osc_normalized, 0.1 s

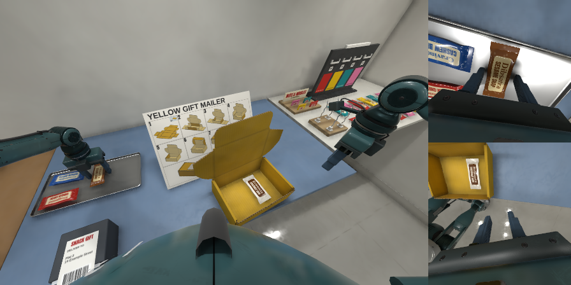R 380 -332 213, 0 14 -99, 64 -76 -11, 36. L 474 481 16, 0 0 -100, 36 -93 0, 64. Base. Head 0 45. Camera 111 0 559, 71 0 -71, 0 -100 0

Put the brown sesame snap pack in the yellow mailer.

[0.000, 0.000, 0.000, 0.000, 0.000, 0.000, 0.35, 0.002, 0.005, -0.002, 0.000, 0.000, 0.000, -0.04, 0.000, 0.000, 0.000, 0.000, 0.000]
